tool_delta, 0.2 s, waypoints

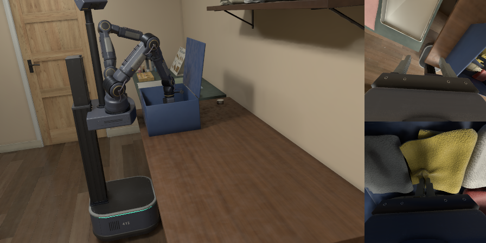R -130 678 2093, 0 100 0, 22 0 -97, 4. L -278 424 2472, 0 100 0, 54 0 -84, 75. Base. Camera 711, -3 33 94, 100 8 0

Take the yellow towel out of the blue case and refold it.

R500500499500500500496 L500500500500500500500 B500500500
